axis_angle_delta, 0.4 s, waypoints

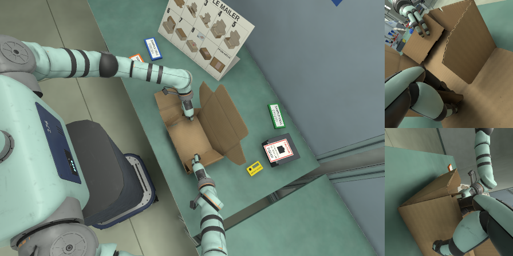R 433 -158 55, 42 25 -87, -5 97 25, 41, tips 10 15 104, 21 68 105, 3 68 100. L 491 75 14, 10 0 -100, 6 100 0, 0, tips 7 -31 103, 18 -38 104, 4 -43 105. Base. Camera 231 -233 971, 25 24 -94, 89 -44 12

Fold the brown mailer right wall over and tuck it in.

right position: 1.2 -0.7 -1.8; rotation: -0.07 0.15 0.99 2.4; gripper: 4.0; thumb: 0.0 0.0 0.0; index: -0.1 -0.2 0.1; middle: 0.0 -0.1 0.0
left position: -0.1 0.1 -1.3; rotation: 0.45 0.85 -0.28 0.6; thumb: 0.7 -1.6 -0.5; index: -0.2 0.7 -0.3; middle: -0.1 0.4 -0.2
